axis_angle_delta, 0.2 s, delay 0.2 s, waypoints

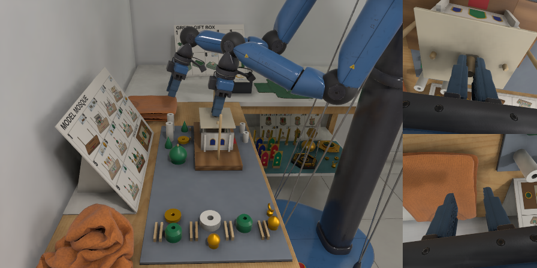R 624 -196 128, 34 6 -94, -17 98 0, 40. L 462 25 147, 18 0 -98, -1 100 0, 13. Base. Camera 556 904 574, -4 -86 -51, -100 4 2

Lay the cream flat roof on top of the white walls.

right position: 0.0 0.0 0.0
left position: -0.1 0.1 -1.1; rotation: -0.72 -0.70 -0.02 0.5; gripper: 0.0
base: 0.0 0.0 0.0
